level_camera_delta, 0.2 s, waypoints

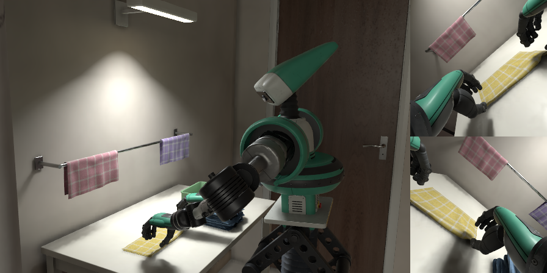R -69 534 1353, -39 91 13, -86 -41 31, 31, tips 15 24 124, 21 70 125, 5 70 125, -12 71 122, -28 73 109. L -153 536 1169, -34 91 24, 72 42 -55, 32, tips 15 -23 124, 21 -70 125, 4 -70 125, -13 -71 122, -27 -73 109. Base. Camera 1414, 0 15 99, 100 -1 0

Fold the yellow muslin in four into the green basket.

R492492501505488494501m500500500r500499500l500500500 L499495502493512502501t500500500i500500500m500500500r500501500l500501500 B500500500
